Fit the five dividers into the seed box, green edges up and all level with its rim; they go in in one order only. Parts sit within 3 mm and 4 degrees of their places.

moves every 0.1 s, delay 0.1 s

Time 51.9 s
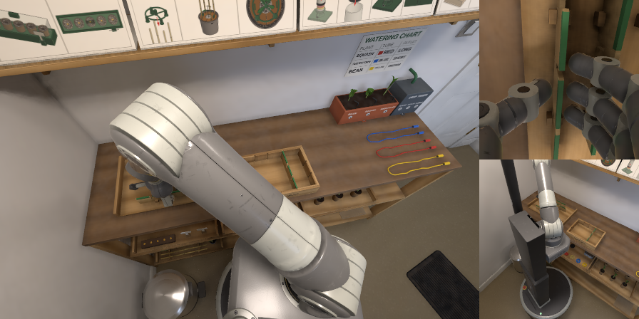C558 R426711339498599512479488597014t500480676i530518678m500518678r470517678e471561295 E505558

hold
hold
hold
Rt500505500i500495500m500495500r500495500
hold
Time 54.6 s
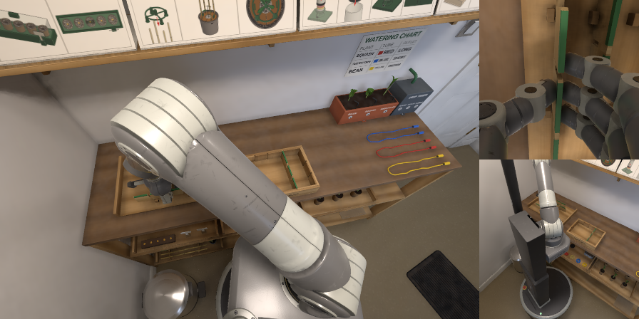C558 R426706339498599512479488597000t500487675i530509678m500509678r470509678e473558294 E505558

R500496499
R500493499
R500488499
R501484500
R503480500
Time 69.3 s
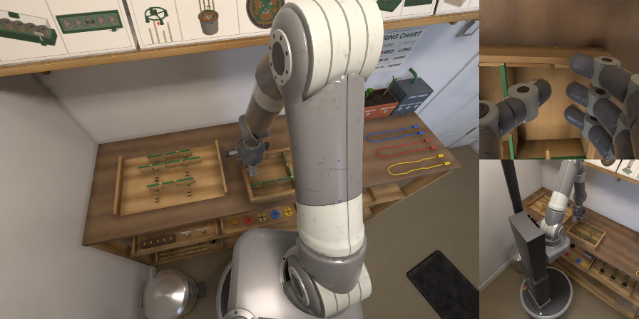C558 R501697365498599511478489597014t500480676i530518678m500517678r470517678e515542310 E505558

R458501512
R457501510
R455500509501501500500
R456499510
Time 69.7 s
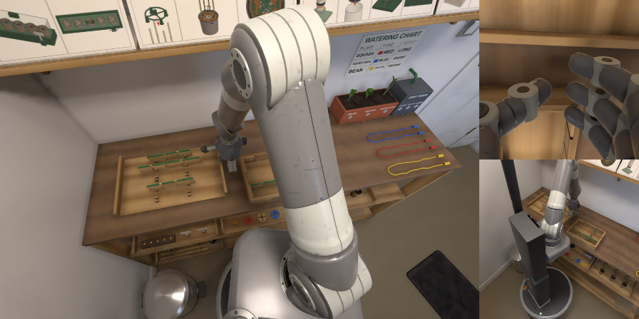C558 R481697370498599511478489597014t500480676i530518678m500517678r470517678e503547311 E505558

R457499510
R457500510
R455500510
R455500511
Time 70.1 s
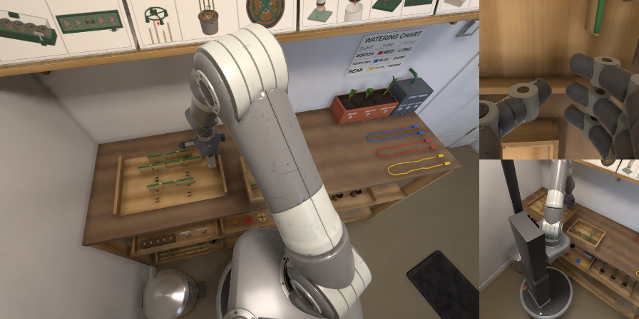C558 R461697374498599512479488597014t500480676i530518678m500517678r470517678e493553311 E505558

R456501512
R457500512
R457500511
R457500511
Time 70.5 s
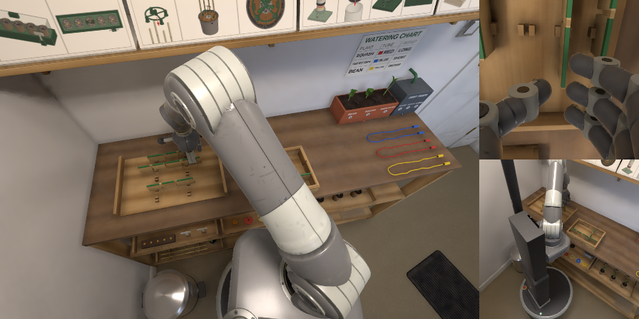C558 R442697379499599512479488597014t500480676i530518678m500517678r470517678e483562312 E505558

R458502512
R461504511
R466506510
R473508508
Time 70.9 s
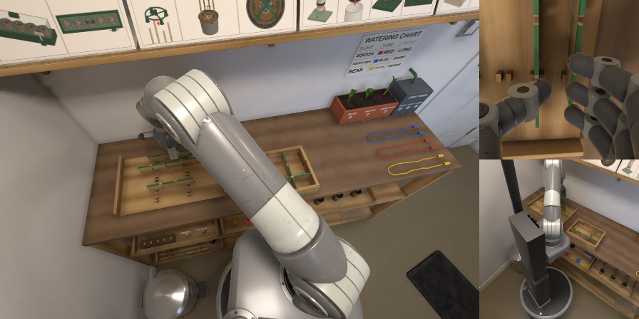C558 R422699385499599512479488597014t500480676i530518678m500517678r470517678e475573315 E505558

R479510507
R485509506
R489507504
R494504501
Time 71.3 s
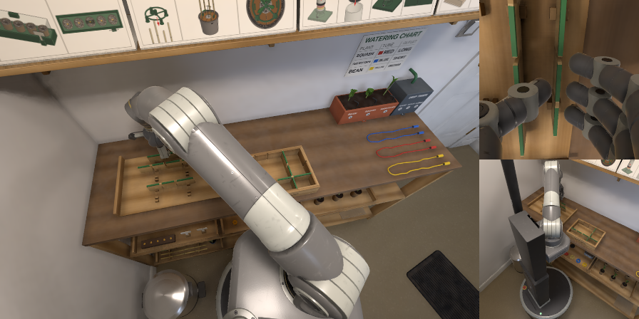C558 R415702387499599512479488597014t500480676i530518678m500517678r470517678e471582316 E505558

hold
hold
hold
hold
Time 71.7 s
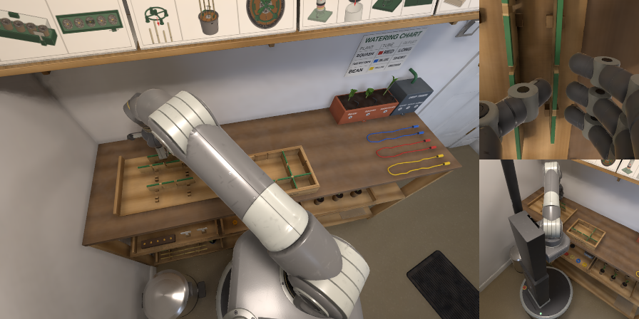C558 R414703387498599512479488597014t500480676i530518678m500517678r470517678e471582316 E505558

R500501500
R500504500
R500506500500501500500
R500506500
R500505500
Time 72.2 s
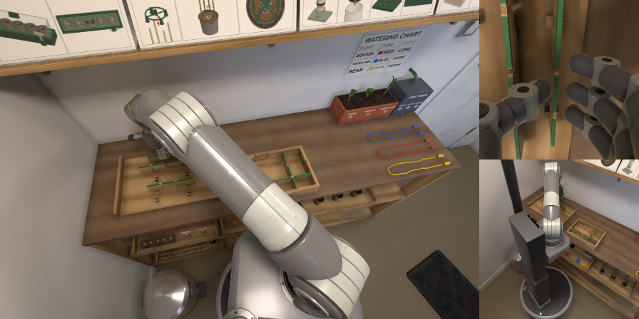C558 R414705387498599512480488597014t500480676i530518678m500517678r470517678e470583317 E505558

R500504500
R500505500
R500506500
R500506500
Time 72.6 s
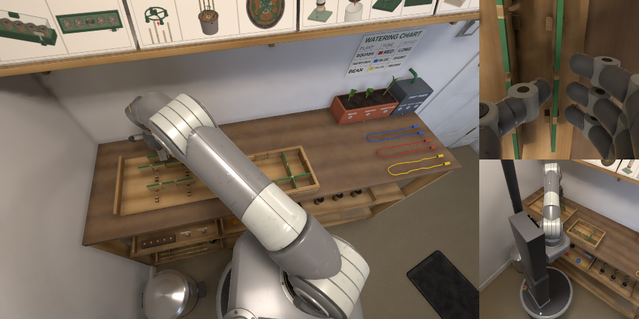C558 R413707387498599512480488597014t500480676i530518678m500517678r470517678e470585317 E505558

R501505500
R501505500
R500505500
R500506500
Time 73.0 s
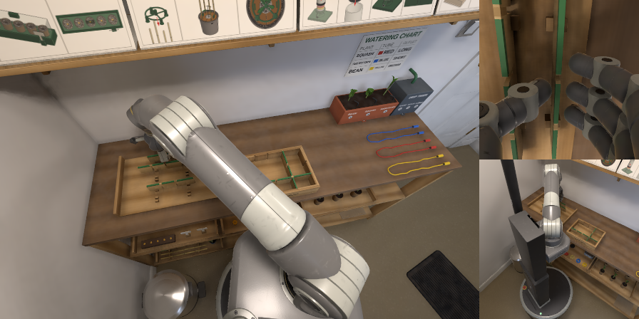C558 R414710387498599512480488597014t500480676i530518678m500517678r470517678e469586318 E505558

R501505500
hold
hold
Rt500501500i500497499m500499500r500499500
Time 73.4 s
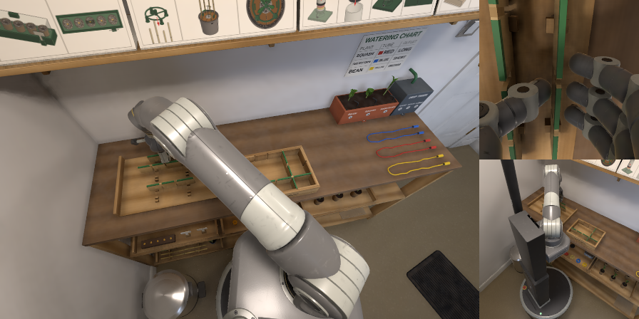C558 R414711387498599512480488597014t500480676i530518678m500517678r470517678e469587318 E505558

Rt500505500i500494499m500495500r500495500
hold
Rt500505500i500496500m500495500r500495500
Rt500505500i500496500m500495500r500495500
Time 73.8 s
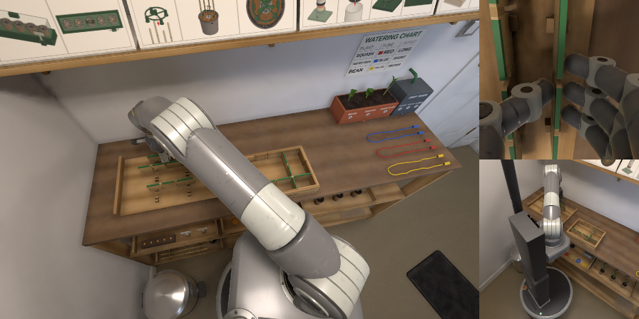C558 R414711387498599512480488597005t500484676i530512678m500513678r470513678e469587318 E505558

Rt500505500i500496500m500495500r500495500
Rt500499500i500496500m500498500r500495500
Rt500505498i500498499m500498499r500498499
Rt500514494i500495498m500494497r500495497
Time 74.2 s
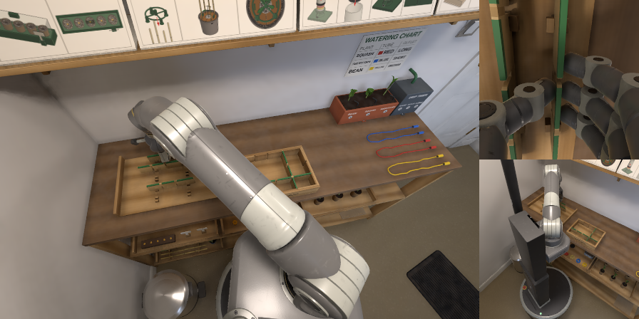C558 R414711388498599512480488597002t500485676i530510678m500510678r470510679e469587318 E505558

Rt500522490i500492496m500491496r500491496
Rt500521490i500491496m500490496r500490496
Ri500490495m500489495r500489495
R500500500t500520490
Ri500490496
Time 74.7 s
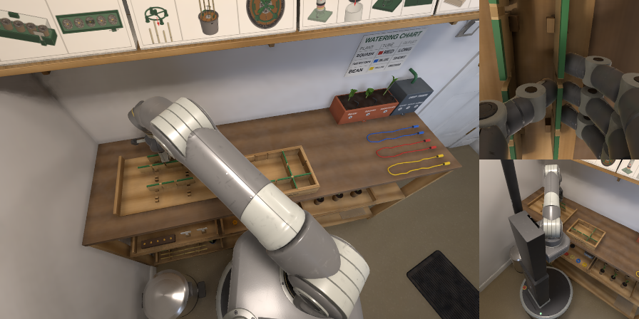C558 R414712387498599512480488597000t500487676i530510678m500510678r470510678e469587318 E505558

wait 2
R500497500
R500493500
R500490500
R500489499
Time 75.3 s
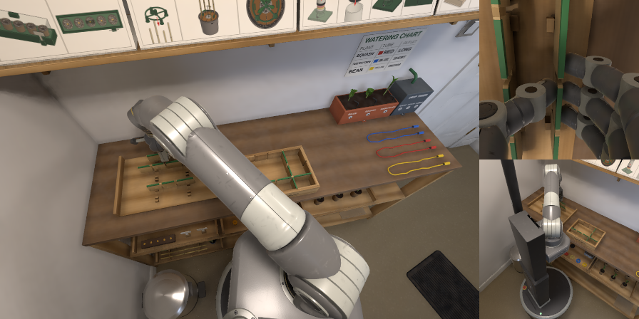C558 R414709387498599512480488597000t500487676i530510678m500510678r470510678e470586318 E505558

R500490499
R500493500
R500496500
hold
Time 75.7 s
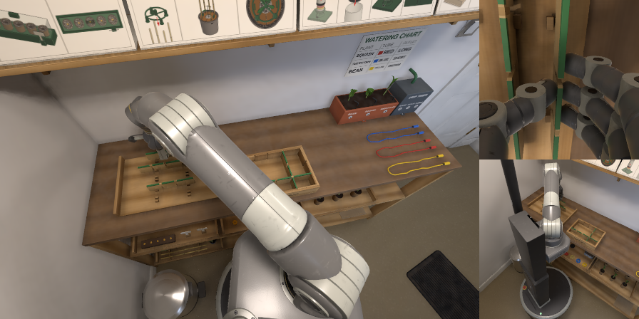C558 R414706387498599512480488597000t500487676i530510678m500510678r470510678e470584317 E505558

hold
hold
R500496500
R500491499
R500486499
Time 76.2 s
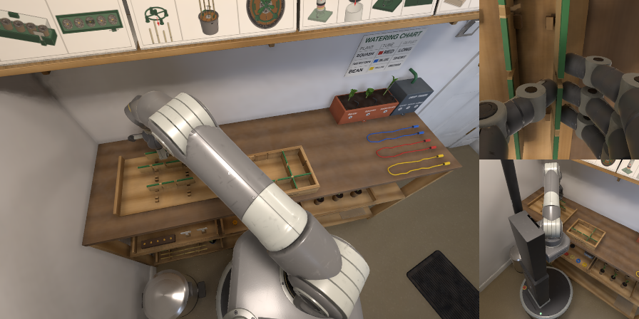C558 R414704387498599512480488597000t500487676i530510678m500510678r470510678e470582316 E505558

R500483500
R503480500
R507478498500502499500
R518481495500505499500
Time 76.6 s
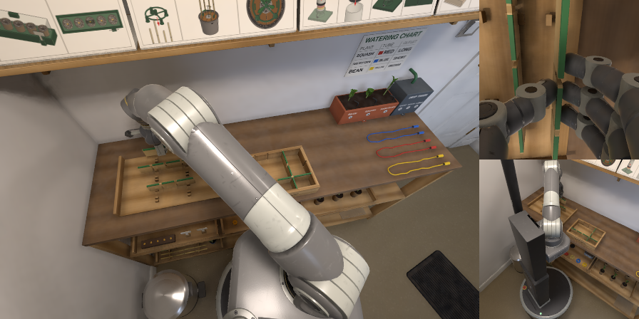C558 R415696387499599512481488597000t500487676i530510678m500510678r470510678e472577314 E505558

R527487493500507500500
R534494493500510500500
R537497493500512500500
R536498492500513500500e508482490
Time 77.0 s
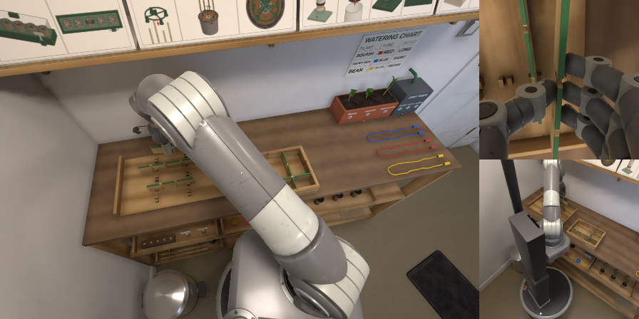C558 R429692383500599513495487599000t500487676i530510678m500510678r470510678e478566311 E505558

R534498491500514499500
R531497491499514499500
R528496492499514500500
R527498494500514500500
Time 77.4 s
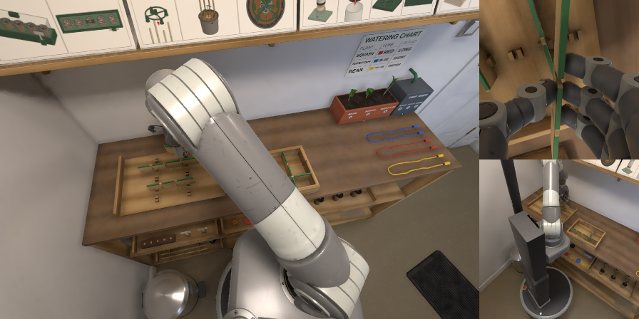C558 R443691380502599512517488598000t500487676i530510678m500510678r470510678e481559306 E505558

R526499494500514499500
R524499494500514499500
R523498494500514499500
R524498495499514500500
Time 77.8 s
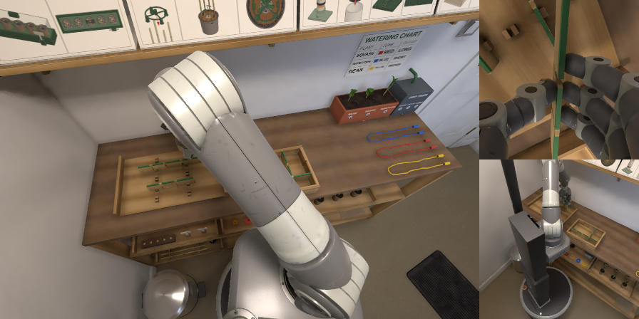C558 R454690377506599512538487592000t500487676i530510678m500510678r470510678e483555303 E505558

R524498495499513500500
R524498495500513499500
R524499494500514499500
R524499494500514500500
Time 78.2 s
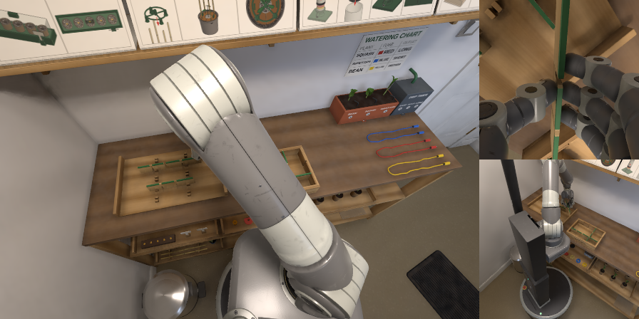C558 R465689374508599510556487582000t500487676i530510678m500510678r470510678e485552302 E505558

R524499496500514500500
R524500495500514500500
R525500494500514499500
R526500493500514499500
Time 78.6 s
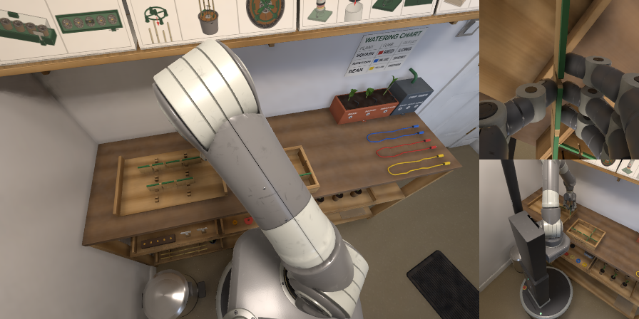C558 R476689372510599508573487567000t500487676i530510678m500510678r470510678e487550300 E505558

R527499493500514500500
R529499493499513500500
R530499493499513499500
R531499493500514499500
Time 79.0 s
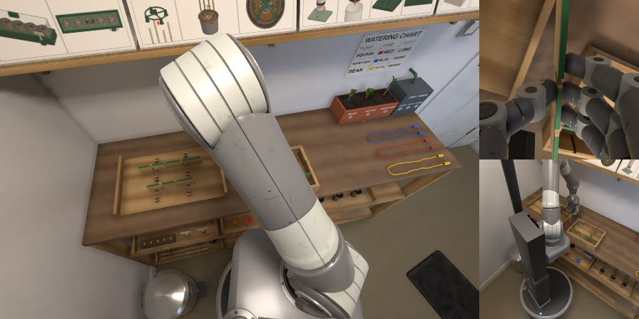C558 R488689369511599505585487551000t500487676i530510678m500510678r470510678e490547299 E505558

R534498493500514500500
R537499492500513500500
R539499493500512500500
R536501493500510499500
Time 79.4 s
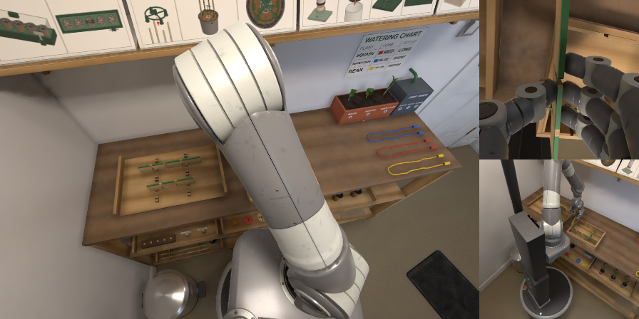C558 R504689365512599503594488532000t500487676i530510678m500510678r470510678e495544300 E505558

R532502493500508499500
R527504493500506500500
R523507494500505500500
R515511496
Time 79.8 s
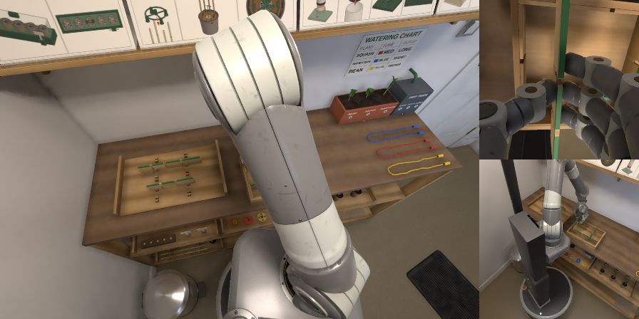C558 R518691362513599502597487521000t500487676i530510678m500510678r470510678e499543302 E505558

R507513499
R502513499
R500510499
R499505499
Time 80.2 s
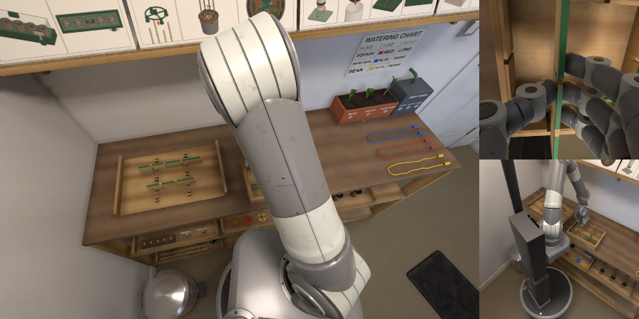C558 R519696362513599502597487522000t500487676i530510678m500510678r470510678e499546306 E505558

hold
hold
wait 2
R500501500
R500502500500501501500
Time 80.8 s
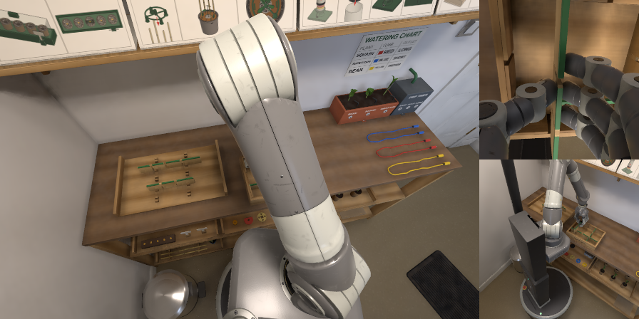C558 R518696362513599502597487522000t500487676i530510678m500510678r470510678e499546306 E505558

R501502499
R501502498
R500502497
hold
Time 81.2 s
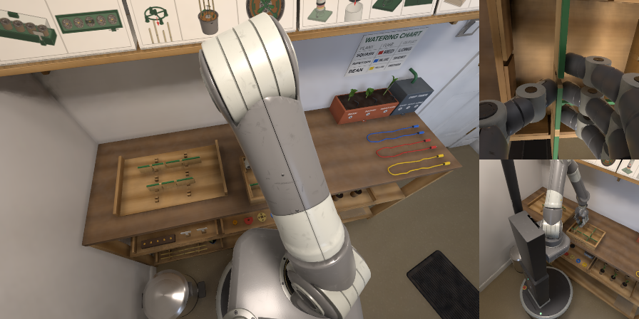C558 R519698361512599502597488521000t500487676i530510678m500510678r470510678e499546307 E505558

hold
R500500500
Ri500489495m500490496r500490496
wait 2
R499500500501500500500
R499501500
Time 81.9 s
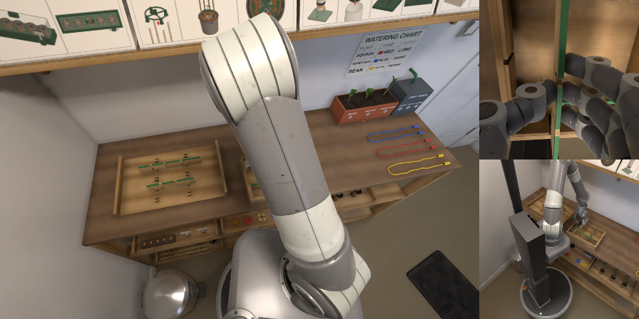C558 R518698361512599502597488521000t500487676i530510677m500510678r470510678e499546307 E505558

hold
R500502500500499501500
hold
R500501500500500500500
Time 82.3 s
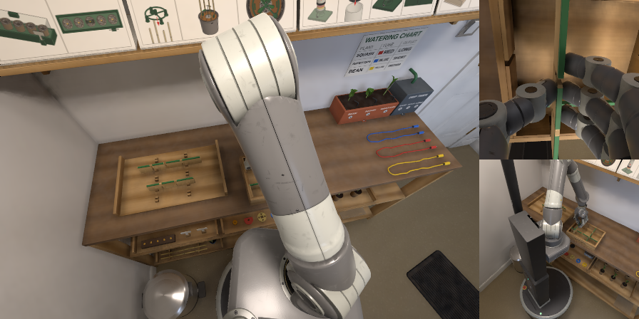C558 R518699361511599503597488521000t500487676i530510677m500510678r470510678e500546307 E505558

R500501500
R500501500
hold
hold
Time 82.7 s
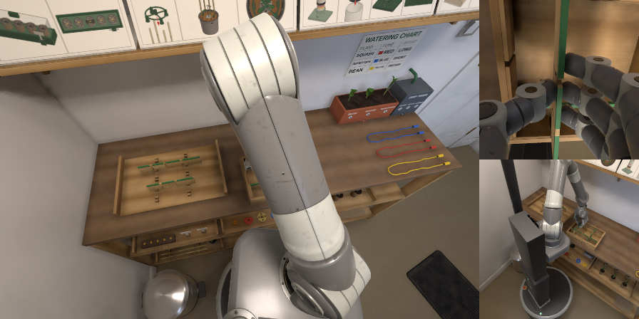C558 R518699361512599503597488521000t500487676i530510677m500510678r470510678e499547307 E505558

hold
hold
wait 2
R501500501500501500500
hold
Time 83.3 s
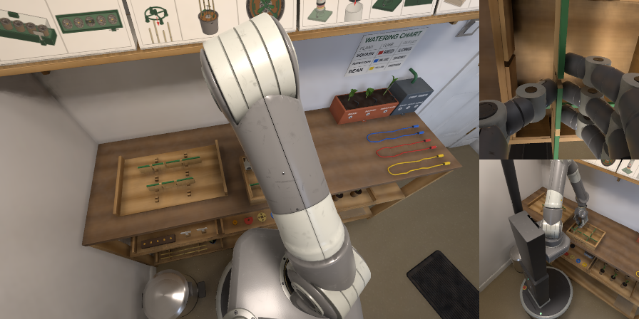C558 R518699361511599503597488521000t500487676i530510677m500510678r470510678e500547308 E505558

R501500500500501500500
hold
hold
hold
R500500500
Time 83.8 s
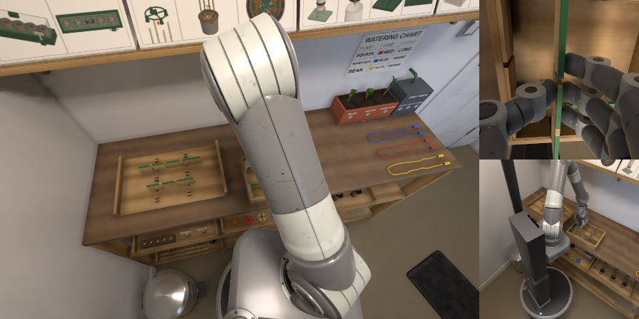C558 R518699361512599503597488520000t500487676i530510677m500510678r470510678e499547308 E505558

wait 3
R499501500
R499502500499500499500
R500502500
R500503500
R500503500
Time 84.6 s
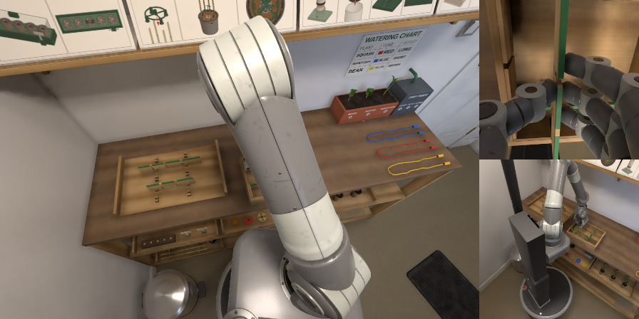C558 R518700361512599502597487520000t500487676i530510677m500510678r470510678e498548308 E505558

R500503499
R500503499
R500504500
R500504500
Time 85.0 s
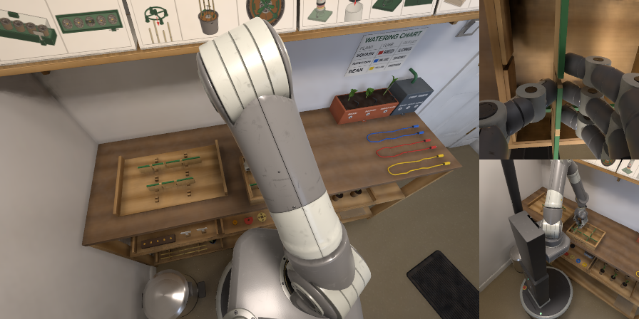C558 R518702361512599502597487520000t500487676i530510677m500510678r470510678e498549309 E505558

R500504500
R501504500
R501504500
R500504500
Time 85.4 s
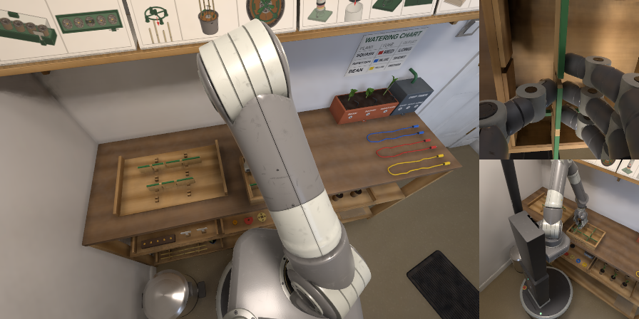C558 R518704361512599502597487520000t500487676i530510677m500510678r470510678e498550311 E505558

R500503500
R500503500
R500503500
R500503500
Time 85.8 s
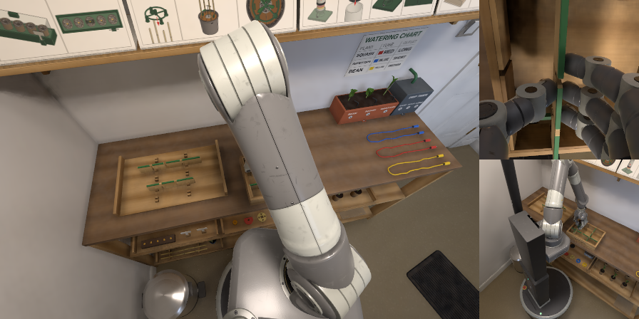C558 R518705361512599502597487520000t500487676i530510677m500510678r470510678e498551312 E505558

R501503500
R501504500
R500504500
R500503500
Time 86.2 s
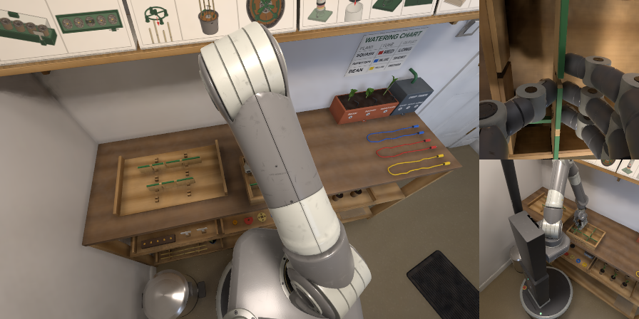C558 R518707361512599502597487520000t500487676i530510677m500510678r470510678e498552313 E505558

R500503500
R500504500
R500504501
R500503501
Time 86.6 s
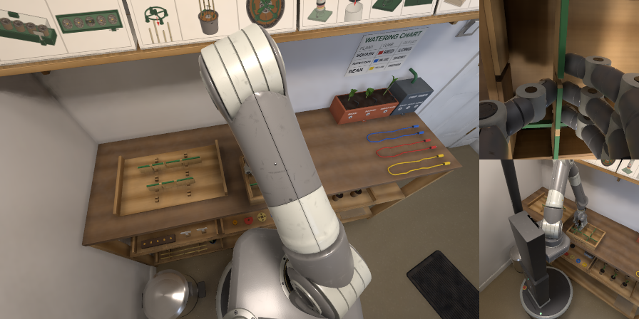C558 R518709361512599502597487520000t500487676i530510677m500510678r470510678e497553315 E505558

R500503500
R500504501
R500505501
R499504500
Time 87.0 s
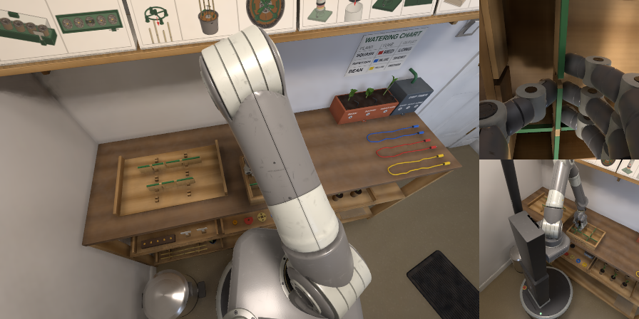C558 R518710361512599502597487520000t500487676i530510677m500510678r470510678e497554316 E505558

R499503499
hold
hold
R500501500
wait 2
R500500500
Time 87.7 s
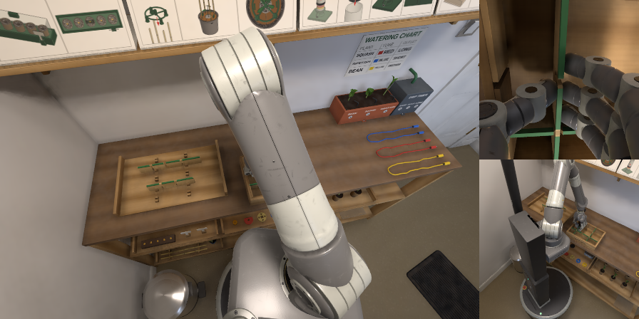C558 R518711361512599502597487520000t500487676i530510678m500510678r470510678e497555316 E505558

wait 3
Rt500512495i500494498m500494498r500493498
Rt500502500i500499500m500499500r500499500
Rt500499500i500501500m500501500r500501500
Rt500498500i500502500m500502500r500502500
Rt500497499i500503499m500503499r500503499
Rt500495499i500505499m500506499r500506499
Rt500495500i500505500m500505500r500505500
